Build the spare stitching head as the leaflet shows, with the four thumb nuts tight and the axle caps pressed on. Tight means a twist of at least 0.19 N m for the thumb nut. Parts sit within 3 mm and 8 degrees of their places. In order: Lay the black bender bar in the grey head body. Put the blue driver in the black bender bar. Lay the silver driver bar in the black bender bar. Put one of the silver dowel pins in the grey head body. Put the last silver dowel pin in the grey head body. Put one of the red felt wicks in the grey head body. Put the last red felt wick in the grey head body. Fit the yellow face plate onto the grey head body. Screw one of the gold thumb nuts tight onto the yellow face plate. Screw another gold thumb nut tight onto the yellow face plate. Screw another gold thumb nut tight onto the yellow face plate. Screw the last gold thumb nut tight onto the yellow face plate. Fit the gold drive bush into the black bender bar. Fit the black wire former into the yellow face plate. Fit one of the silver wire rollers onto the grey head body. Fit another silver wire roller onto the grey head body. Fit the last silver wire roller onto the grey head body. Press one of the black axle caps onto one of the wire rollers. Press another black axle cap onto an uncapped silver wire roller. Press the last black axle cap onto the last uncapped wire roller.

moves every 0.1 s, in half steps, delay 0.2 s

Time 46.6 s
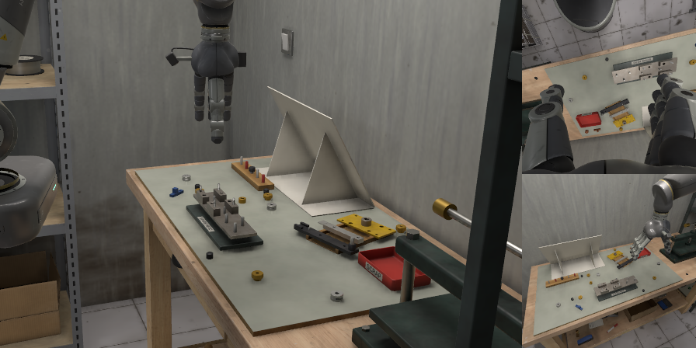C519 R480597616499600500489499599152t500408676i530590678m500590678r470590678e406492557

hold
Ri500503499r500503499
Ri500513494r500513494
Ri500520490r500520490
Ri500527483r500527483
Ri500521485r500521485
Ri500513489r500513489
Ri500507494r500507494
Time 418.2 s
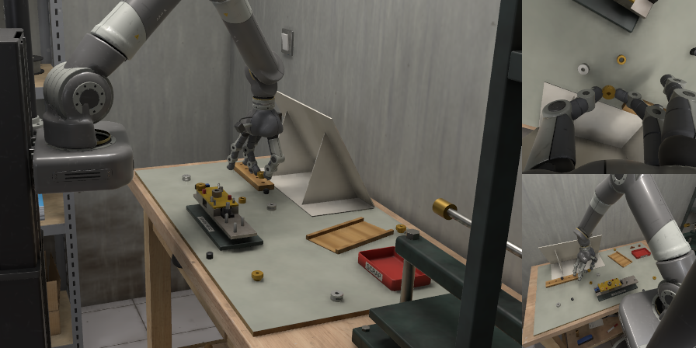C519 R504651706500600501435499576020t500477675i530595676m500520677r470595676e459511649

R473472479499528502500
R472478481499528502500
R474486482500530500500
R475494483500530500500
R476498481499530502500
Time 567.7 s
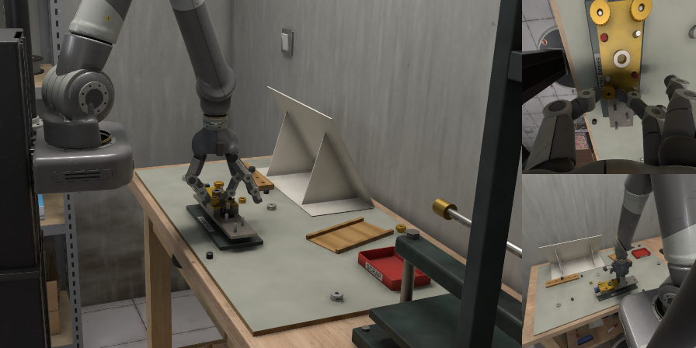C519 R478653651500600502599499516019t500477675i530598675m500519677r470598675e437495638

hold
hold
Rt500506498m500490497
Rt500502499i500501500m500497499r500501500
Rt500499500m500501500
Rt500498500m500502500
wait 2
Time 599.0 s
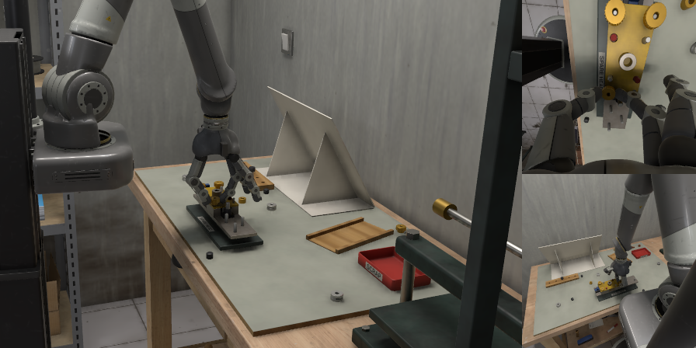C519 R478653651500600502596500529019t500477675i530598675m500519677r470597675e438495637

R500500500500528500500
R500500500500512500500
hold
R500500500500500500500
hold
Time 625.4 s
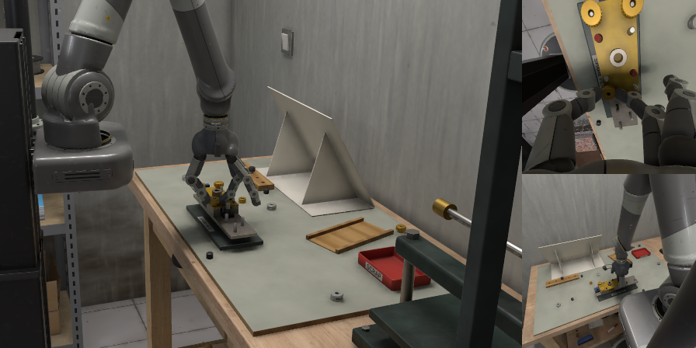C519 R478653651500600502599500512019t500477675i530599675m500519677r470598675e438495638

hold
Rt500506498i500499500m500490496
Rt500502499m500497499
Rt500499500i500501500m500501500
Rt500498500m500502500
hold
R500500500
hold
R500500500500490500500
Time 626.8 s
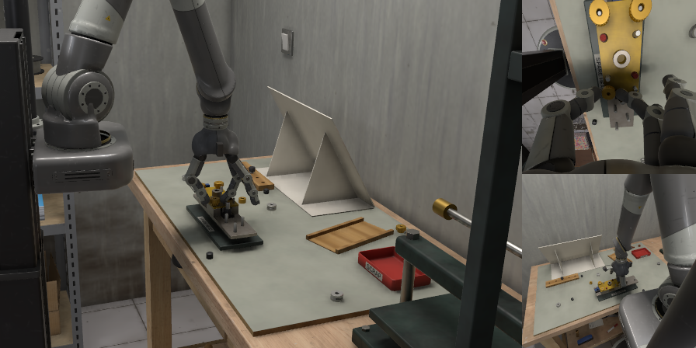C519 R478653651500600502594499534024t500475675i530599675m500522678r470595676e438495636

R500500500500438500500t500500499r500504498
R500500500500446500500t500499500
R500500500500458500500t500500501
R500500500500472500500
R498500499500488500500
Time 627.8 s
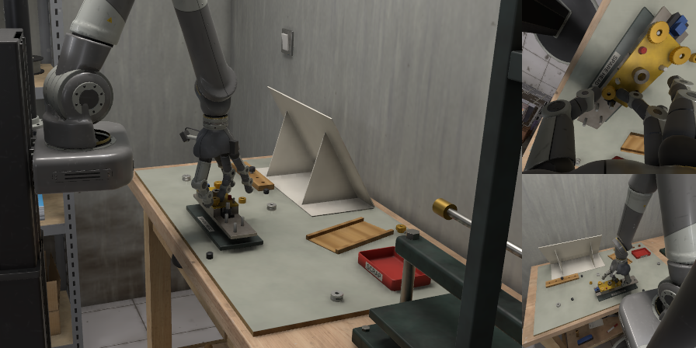C519 R479653652499600501558499582025t500475676i530607670m500523678r470605671e441495633

Rt500506498i500505496m500492497r500505496
Rt500508497i500493506m500487496r500496503
R500500500500502500500t500508497i500492506r500492506
R500498500500510500500t500509497i500492506m500487496r500492506
R500498500500522500500i500492505r500492506
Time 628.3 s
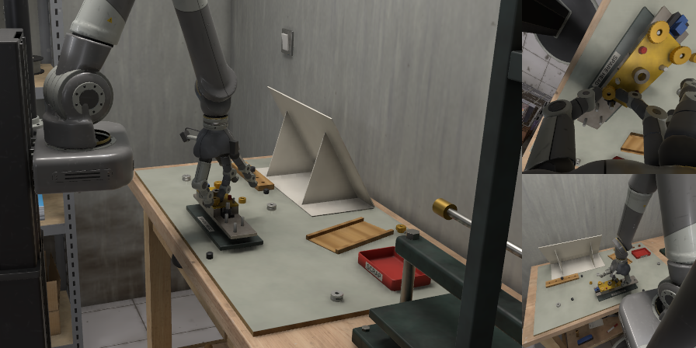C519 R479653652499600501558499581020t500477675i530616664m500520677r470617663e441495633

R500500500502536501500i500492505r500492505
R500500500502550501500i500492505r500492505
R500498500500560500500i500492505r500492505e487500520
R500498500500566500500i500492505r500492505
R500500500500564500500i500493504r500494503
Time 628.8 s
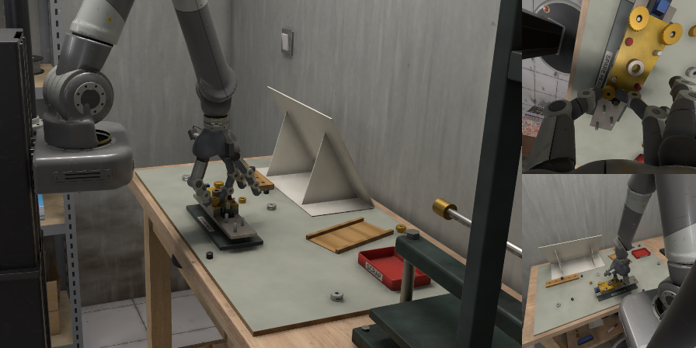C519 R478653651500600502585499552020t500477675i530604672m500520677r470605672e439495635

R500498500499554502500
R500498500499540502500
R500500500500528500500r500497501
R500500500500514500500
Ri500499500r500497501
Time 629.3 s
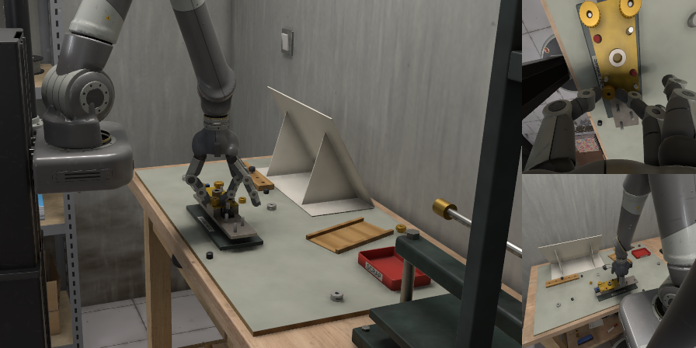C519 R478653651500600502600500508020t500477675i530597676m500520677r470598675e437495639

hold
R500498500
Rt500507498i500499500m500491497
Rt500502499m500497499
Rt500499500i500501500m500501500
Rt500498500i500501500m500502500
R500500500500498500500
R500500500500490500500
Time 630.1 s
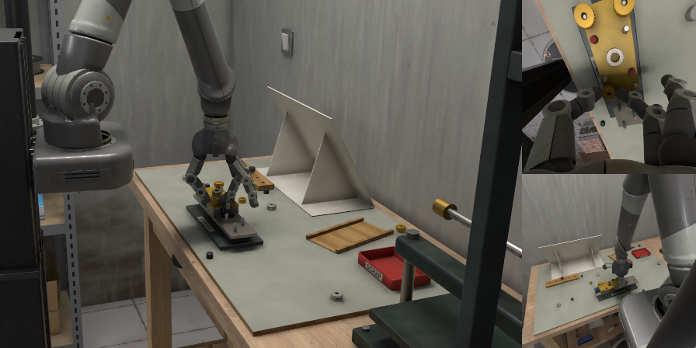C519 R478653651500600502600500507023t500475676i530596676m500522678r470595676e437495639

R500500500501478498500
R500500500501464498500
R498500499500450500500
R500500500500440500500i500505497r500506497
R500500500500434500500i500515492m500501500r500515492
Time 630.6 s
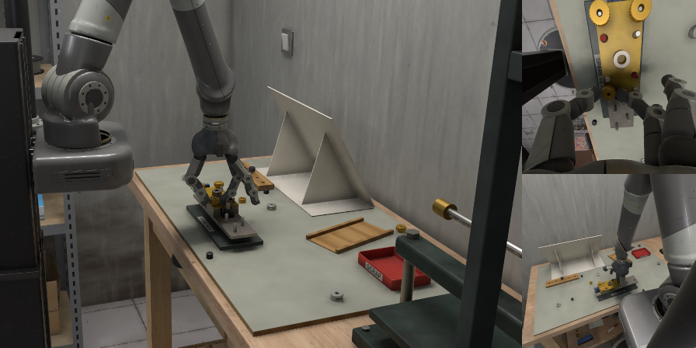C519 R478653651500600502594499534024t500474676i530596676m500522677r470595676e438495637

R501500498500438500500i500517490r500519490
R500500500500446500500i500513492
R500500500500460500500t500499500i500510492m500501500r500511492
R500502500500474500500i500509493
R500502500500486500500i500508493r500508493
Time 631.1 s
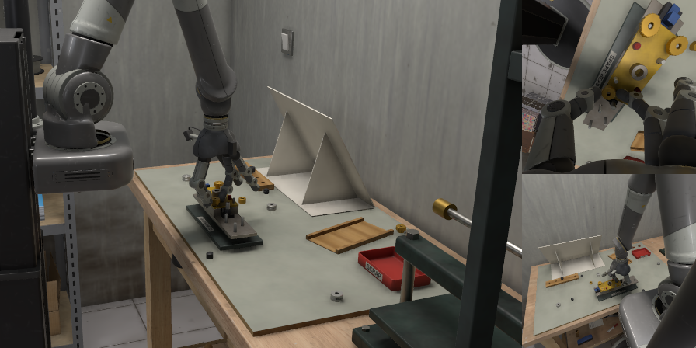C519 R479653652499600502565499576025t500474676i530614666m500523677r470615665e440495634

Rr500509492
Ri500503497
Rr500505496
Rt500504500i500502499m500497500r500504497
Rt500505500m500496500
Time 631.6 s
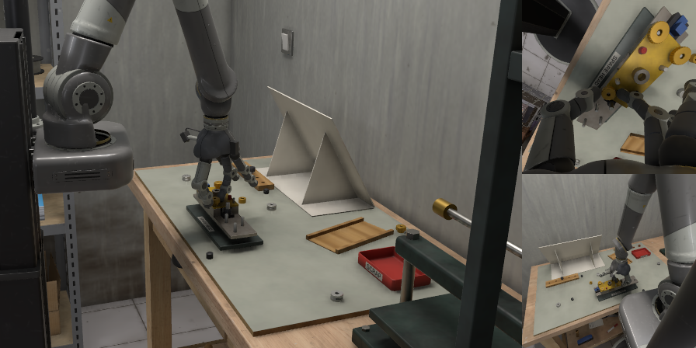C519 R479653652499600502558499582027t500474676i530624658m500524678r470622659e441495633

Rt500504500
Rt500502499i500498501m500498499r500500499
Rt500505498i500495504m500493497r500498502
Rt500508496i500493506m500487495r500494505
R500500500500502500500t500508497i500492506m500488496r500492506
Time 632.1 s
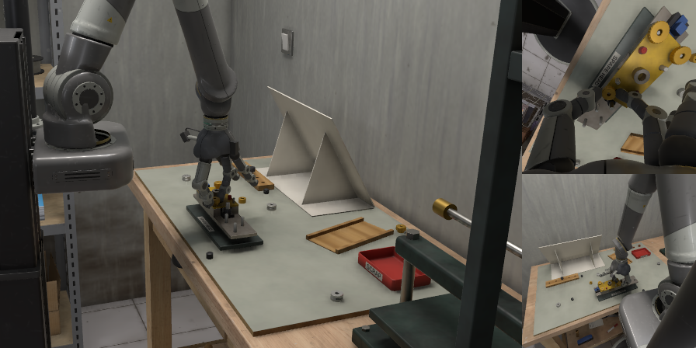C519 R479653652499600502558499582021t500476676i530622659m500521677r470621661e441495633

R500498500500510500500t500509497i500492506m500488496r500492506
R500498500500522500500i500492506r500495504
R500498500500538500500i500492505r500498501
R500498500500550500500i500492505
R500498500500560500500i500492505r500499500
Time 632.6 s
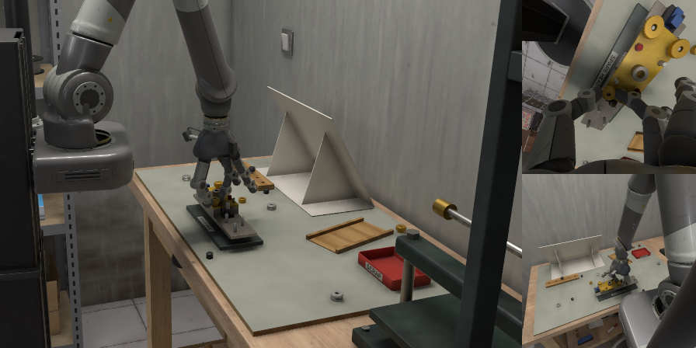C519 R478653652499600502571499570019t500477675i530610668m500520677r470609670e441495634

R500498500500566500500i500492505r500496503
R500498500500562500500i500492504r500494504
R500498500500554500500i500493503r500496503
R502500501500542500500i500495502r500501499
R502500501500528500500
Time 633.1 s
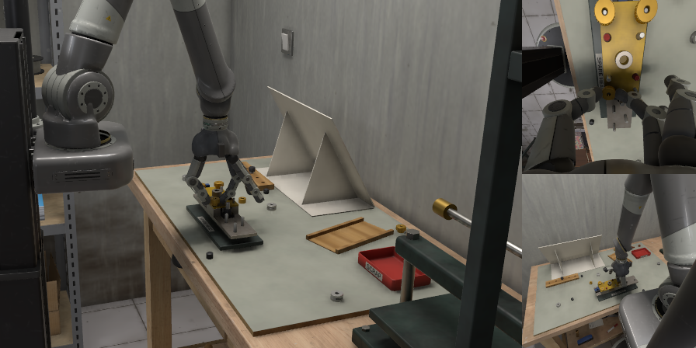C519 R478653651500600502597499524019t500477675i530599674m500520677r470604673e439495637

R500498500500514500500i500498501r500503498
hold
hold
Rt500506498m500491497r500503498
Rt500502499m500497499r500499500
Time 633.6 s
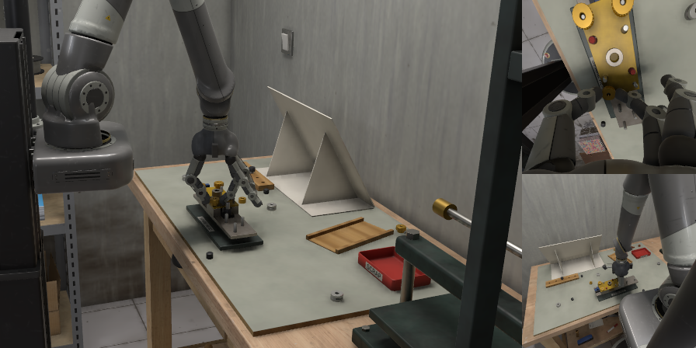C519 R478653651501600502600499506019t500477675i530595676m500520677r470605672e438495638

R502498501500498500500t500499500i500501500m500501500r500498501
R502498501500488500500t500498500m500502500
R500500500500478500500t500499500m500501500r500503498
R500500500500464500500i500499500
R500500500500450500500i500503498r500507496
R498500499500438500500
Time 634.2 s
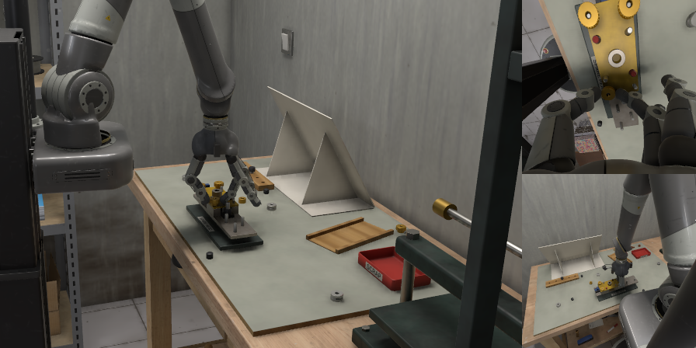C519 R478653651500600502598499518023t500475676i530596676m500521677r470598676e438495637

R500500497500432500500
R501500498500438500500
R500500500500446500500
R500500500500458500500
R500500500500472500500
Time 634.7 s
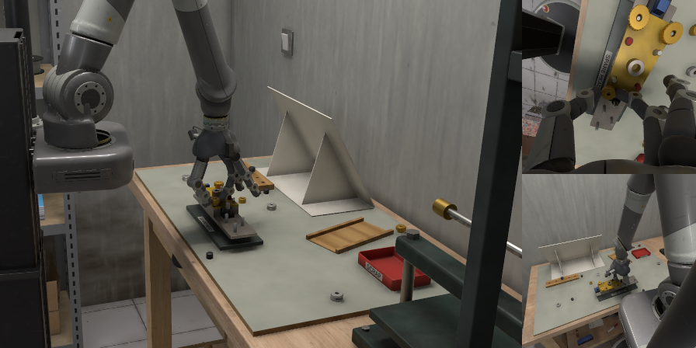C519 R479653652499600502571499570024t500474676i530599674m500522677r470605672e441495633

R500500500500486500500
hold
hold
Rt500503500i500526483m500498501r500517487
Rt500502500i500525484m500498500r500519485
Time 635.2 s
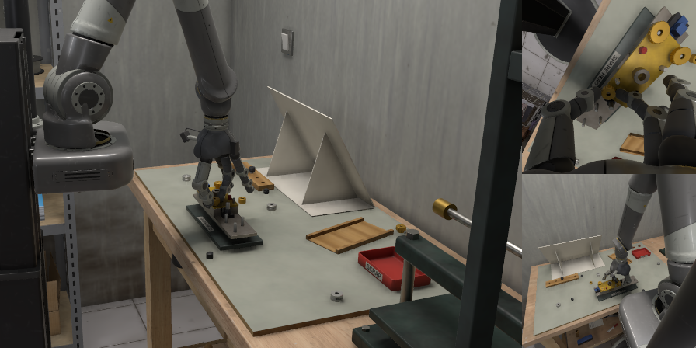C519 R479653652499600502557499582024t500474675i530599674m500522677r470605672e441495632

Rt500505499i500513491m500492498r500513490
Rt500508497i500497502m500487495r500501499
R500500500500502500500t500508497i500492506r500494504
R500500500500512500500t500510497i500492506m500487495r500492506
R500498500500524500500i500492505r500492506
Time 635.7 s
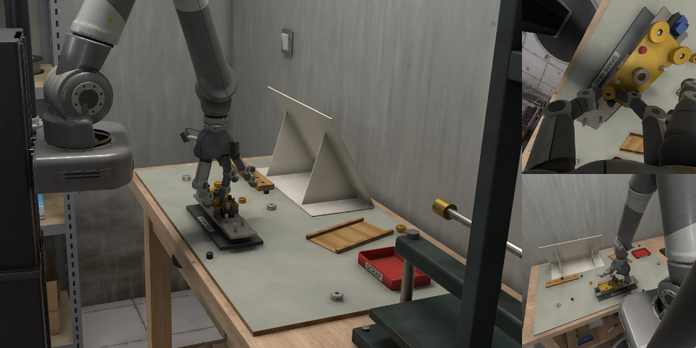C519 R479653652499600502557499582019t500476675i530618663m500519677r470618663e441495632

R500498500500536500500i500492505r500492505e489500514
R500498500500550500500t500509497i500492505r500493505
R500498500500562500500i500492505m500487496r500494503
R500498500500568500500i500492505r500496502
R500500500500562500500
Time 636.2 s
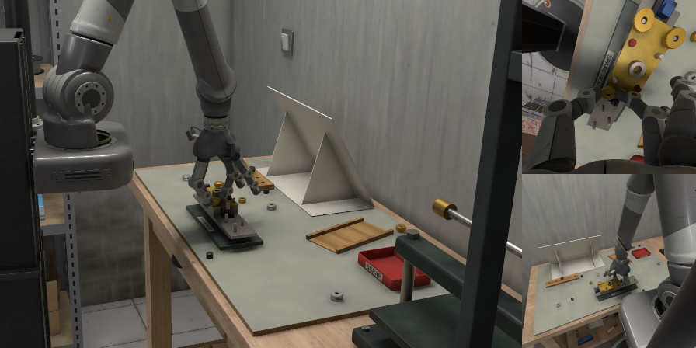C519 R478653652500600502582499557019t500477675i530605671m500519677r470607671e439495636

R500500500500554500500i500496502r500496502
R500498500500542500500
R500498500500528500500r500495502
R500500500500514500500
Ri500498500r500496501
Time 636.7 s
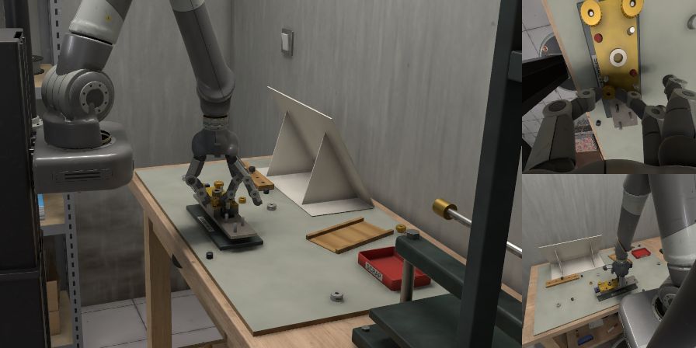C519 R478653650501600502600499509019t500477675i530598675m500519678r470600674e437495639

hold
hold
Rt500505499m500493498
Rt500499500i500501500m500499500r500501500
Rt500498500m500501500
Rt500498500m500502500r500501500
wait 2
R500500500500494500500
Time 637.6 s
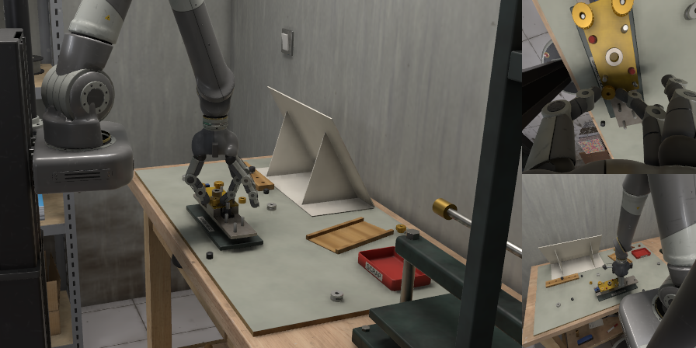C519 R478653650501600502600499506024t500474676i530596676m500522678r470597675e437495639

R500500500500484500500
R500500500500470500500i500512494m500502500r500512494
R500500500500456500500i500519489r500518489
R500498500500444500500i500518489m500502500r500521486
R500498500500434500500i500514490r500515489
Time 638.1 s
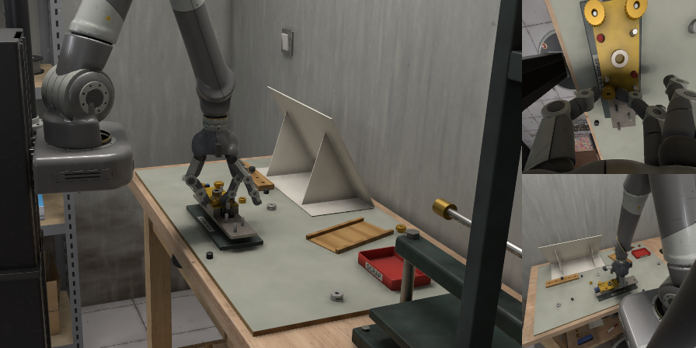C519 R478653651500600502597499523025t500474676i530603673m500523678r470603672e438495638

R500500500500434500500i500509493
R500500500500442500500r500504497
R500500500500452500500t500499500i500504497r500503498
R500500500500466500500i500503497r500502498
R501500498500480500500r500501499
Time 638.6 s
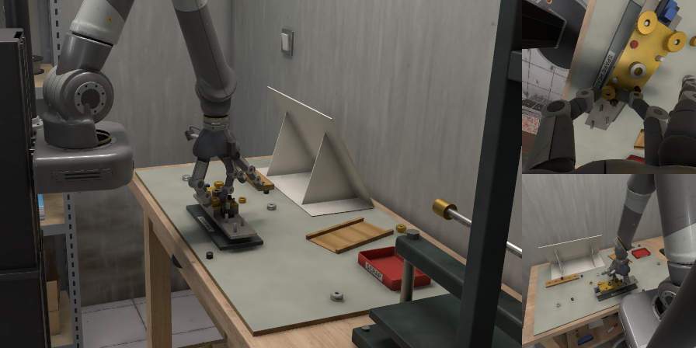C519 R479653652500600502568499574026t500474676i530621660m500524678r470622659e440495634

R501500498500492500500i500503497r500501499
Rr500505496
hold
Ri500505496r500502498
Rt500501500i500503497m500499500
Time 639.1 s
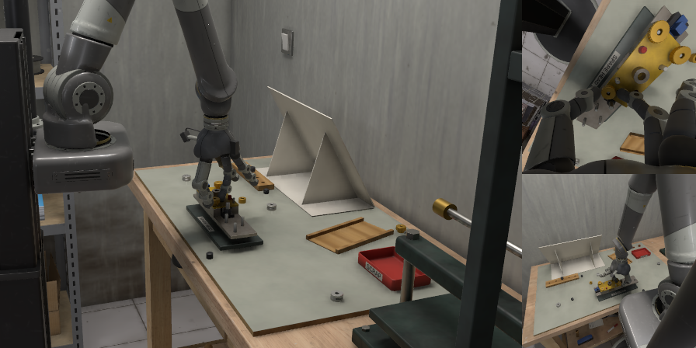C519 R479653652499600502557499582027t500473676i530622660m500524678r470624657e441495633

Rt500504499i500501499m500494498r500497502
Rt500503500i500501499m500497500r500500499
Rt500502499i500499500m500497499r500501500
Rt500505498i500495504m500493498r500497503
Rt500507497i500493506m500489496r500494505
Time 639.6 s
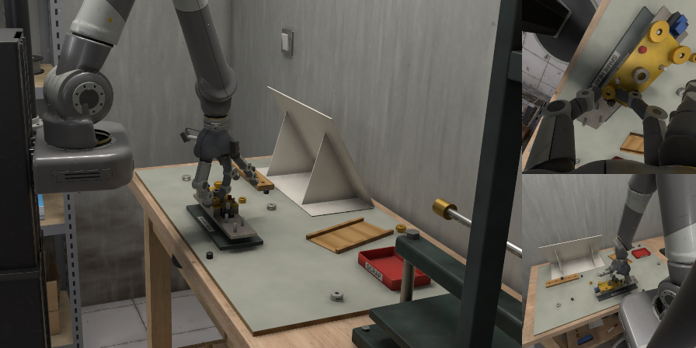C519 R479653652499600502557499582023t500475676i530624657m500521678r470623658e441495633

R500500500500506500500t500506498i500492506m500492497r500492506
R500500500500516500500i500492506m500492498r500492506
R499500502500530500500t500506499i500492506r500492506
R499498502500544500500i500492505m500491497r500492505
R500500500500556500500t500507498i500492505m500490497r500492505
